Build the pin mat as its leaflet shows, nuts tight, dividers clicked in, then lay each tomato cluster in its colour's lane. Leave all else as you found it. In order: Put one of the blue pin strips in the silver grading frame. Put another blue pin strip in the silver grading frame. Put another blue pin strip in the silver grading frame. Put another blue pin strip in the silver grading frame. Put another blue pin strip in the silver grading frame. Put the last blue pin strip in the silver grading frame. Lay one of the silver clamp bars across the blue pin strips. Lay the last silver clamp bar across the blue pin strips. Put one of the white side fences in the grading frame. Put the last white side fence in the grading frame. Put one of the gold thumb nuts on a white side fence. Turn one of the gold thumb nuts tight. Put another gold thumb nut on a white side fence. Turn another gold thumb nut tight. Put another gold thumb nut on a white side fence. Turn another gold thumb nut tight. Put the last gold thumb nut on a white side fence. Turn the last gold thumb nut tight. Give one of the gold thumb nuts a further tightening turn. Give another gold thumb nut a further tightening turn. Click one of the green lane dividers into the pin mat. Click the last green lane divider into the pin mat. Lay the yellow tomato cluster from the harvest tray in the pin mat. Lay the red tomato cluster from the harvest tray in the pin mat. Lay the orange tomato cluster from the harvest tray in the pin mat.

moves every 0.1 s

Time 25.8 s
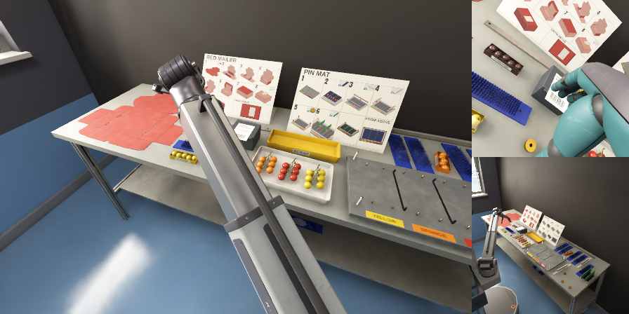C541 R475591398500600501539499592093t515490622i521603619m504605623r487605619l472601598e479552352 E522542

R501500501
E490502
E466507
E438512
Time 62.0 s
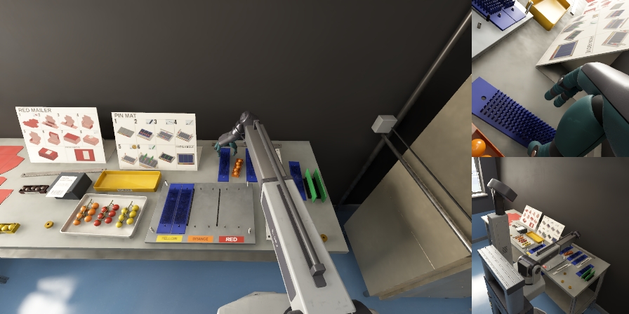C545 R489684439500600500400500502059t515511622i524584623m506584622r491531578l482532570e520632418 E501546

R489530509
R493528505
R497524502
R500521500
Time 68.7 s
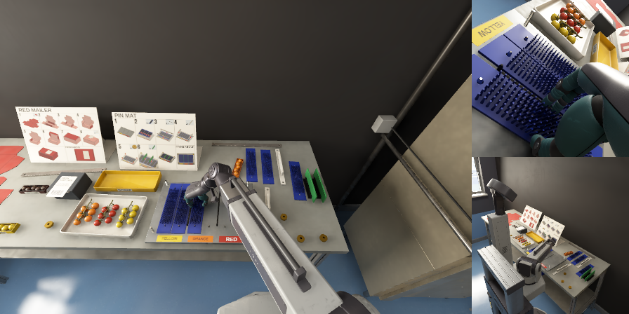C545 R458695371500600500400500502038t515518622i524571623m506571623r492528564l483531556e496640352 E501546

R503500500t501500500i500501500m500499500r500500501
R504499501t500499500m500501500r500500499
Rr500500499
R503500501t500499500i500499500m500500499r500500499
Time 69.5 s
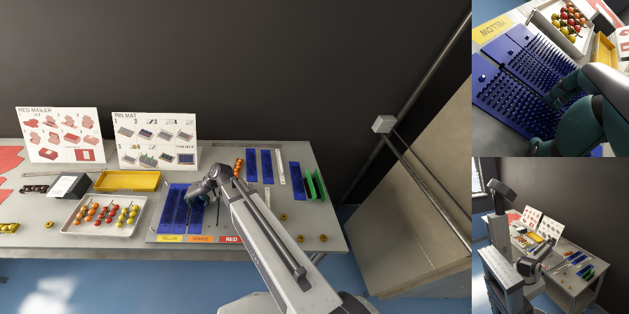C545 R459695371500600500400500502048t516514622i524577623m506577623r492528564l483531556e497640352 E501546

R501486500t500497500i500506500m500506500r500501504l500499504
R501473502t500496500i500508500m500507500r500501505l500500509
R502466510i500506500l500500507
R504467520r499502508l499502509
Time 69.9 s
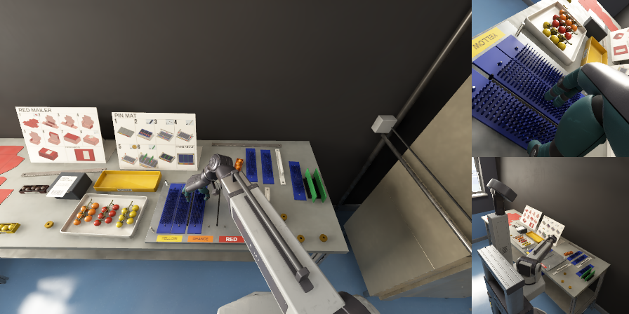C545 R459683374500600500400500502058t516511622i524584623m506584623r492529570l483530563e498632353 E501546

R507478535
R510491548r499502506l500501505
R511498555l500501504
R511500555l500501502
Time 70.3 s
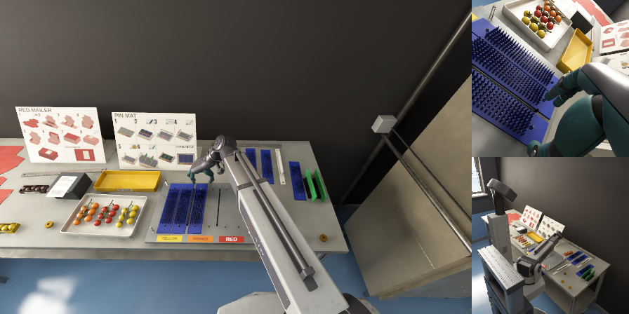C545 R463679394500600500400500502058t515511622i524584623m506584623r491531577l482532569e500628371 E501546

R510501554r500500501l500501502
R510501554
R511500554
R511500554
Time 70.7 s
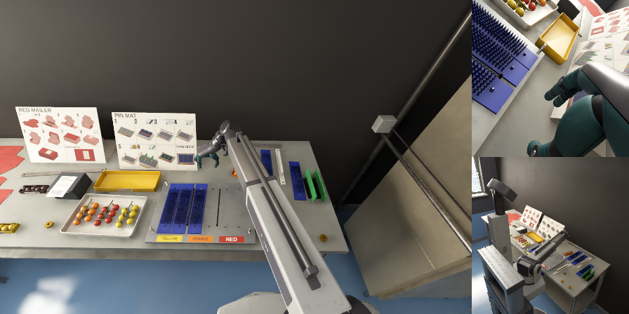C545 R468679418500600499400500502058t515511622i524584623m506584623r491531578l482532570e502628395 E501546

R511500554
R510500551
R509500541
R506499529
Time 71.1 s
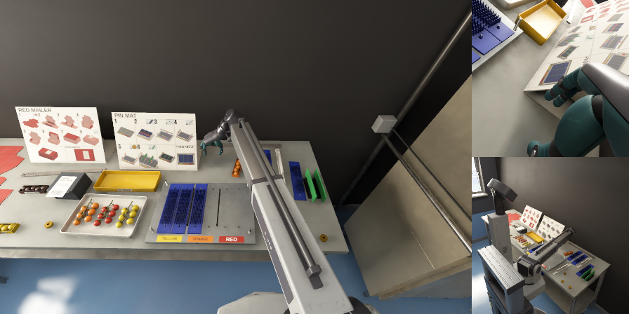C545 R471679438500600499400500502058t515511622i524584623m506584623r491531578l481532570e505629415 E501546

R504499515
hold
hold
hold
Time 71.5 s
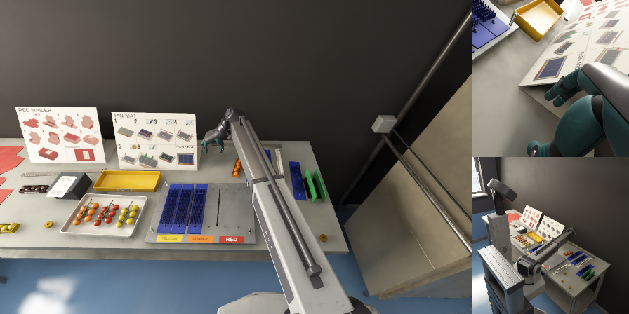C545 R472679440500600500400500502058t515511622i524584623m506584623r491531578l481532570e506628419 E501546

hold
hold
B500496500
B499487500
B498475500
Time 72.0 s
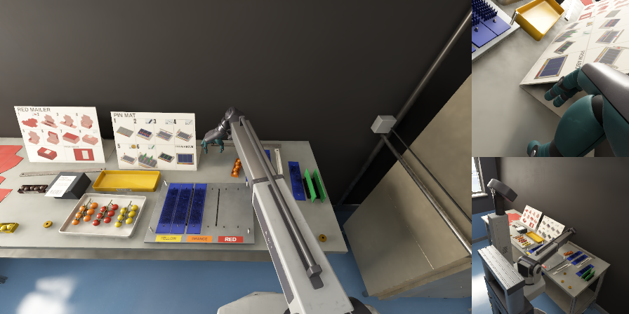C545 R473679440500600500400500502058t515511622i524584623m506584623r491531578l481532570e507628419 E501546

B497462500
B497452500
B496445500
B496441501
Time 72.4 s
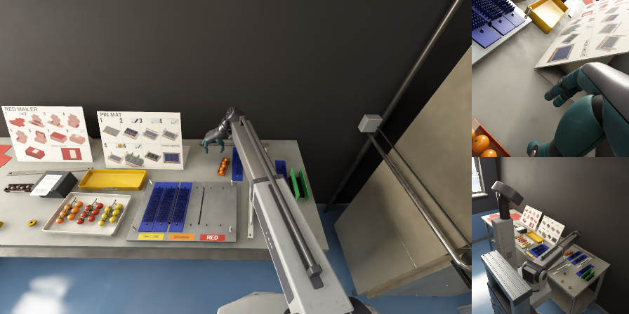C545 R473679440500600500400500502058t515511622i524584623m506584623r491531578l481532570e510628418 E501546

B496440501
B496442500
B496448500
B497458500
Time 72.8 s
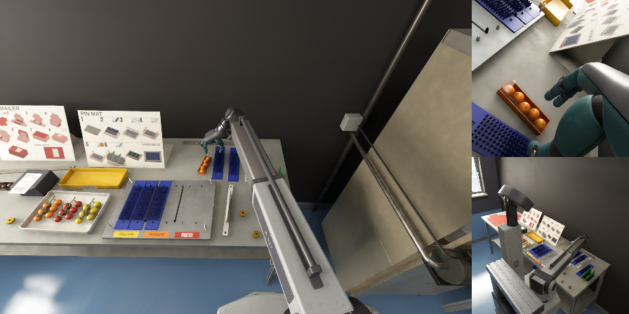C545 R472679440500600500400500502058t515511622i524584623m506584623r491531578l481532570e505628419 E501546

B497470500
B498482500
hold
hold
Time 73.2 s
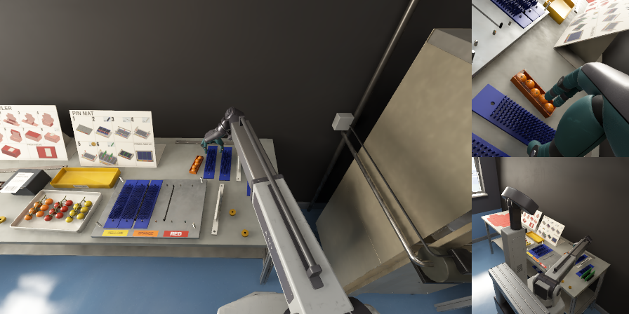C545 R471679440499600500400499502058t515511622i524584623m506584623r491531578l481532570e505629419 E501546

hold
hold
hold
R496510498
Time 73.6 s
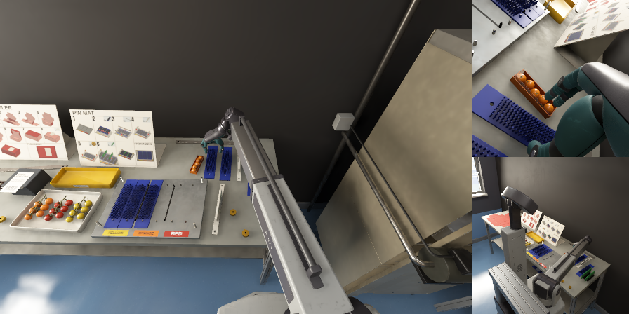C545 R472679440500600500400500502058t515511622i524584623m506584623r491531578l481532570e506628419 E501546

R490522496
R489529496
R491530496
R494527497
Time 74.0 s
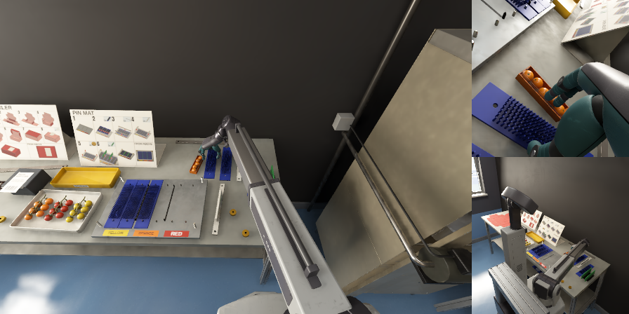C545 R468689439500600500400500502058t515511622i524584623m506584623r491531578l481532570e502639417 E501546

R498523499
R500521500
R501518500
R501510500
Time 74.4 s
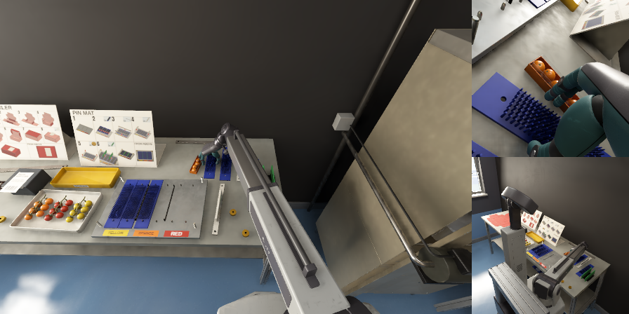C545 R466700438500600500400500502058t515511622i524584623m506584623r491531578l481532570e501647417 E501546

hold
hold
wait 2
Rt500503500i500498500m500497500
Rt500506500i500494500m500493500
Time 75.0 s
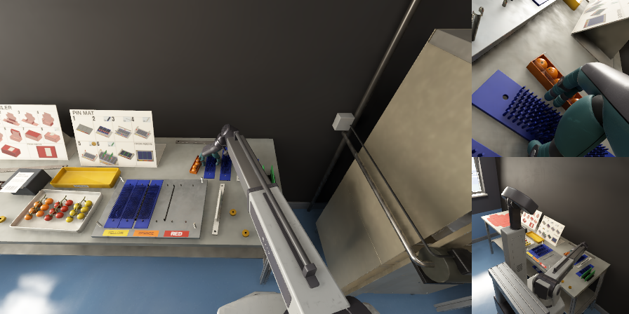C545 R466701438500600500400500502056t515512622i524583623m506583623r491531578l481532570e501648417 E501546

Rt500509500i500491500m500490500
Rt499510500i500490500m500489500
Ri500490500m500495500
Rt500495500i500498500m500499500
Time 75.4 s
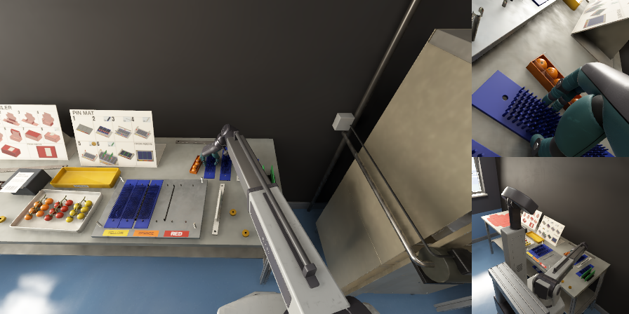C545 R466701438500600500400500502041t515519622i524574623m507575623r491531578l481532570e501648417 E501546

Rt501501499i499496499m500497499r500500498l501500499
Rt501510498i499494499m500493498r500499496l501499496
Rt501516496i499490498m499491497l502499496
Rt501515497r500499496l502499496
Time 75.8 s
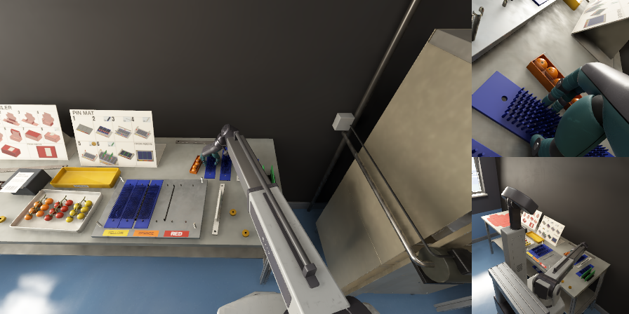C545 R467701438500600500400500502039t515518622i524572623m506572622r491531575l483532566e501648417 E501546

Rt501517496i499488498m499489497r500499496l502500496
Rm500490498r500499496l501499496
Rr500499496l501499496
Rr500499496l500499496
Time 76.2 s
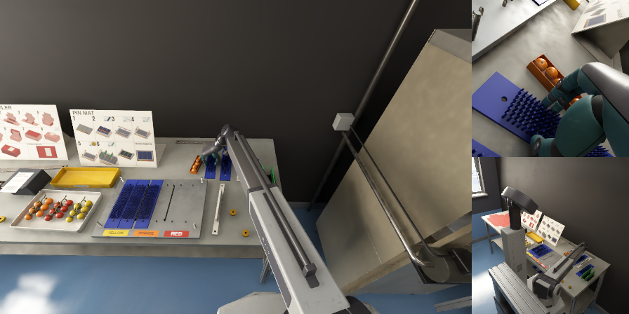C545 R467701438500600500400500502038t515518622i524571623m506571623r492529571l484530561e501648417 E501546

hold
R501493500t501518496i499490499r500499496l500500498
R501481500r500499496l501501498
R501472500
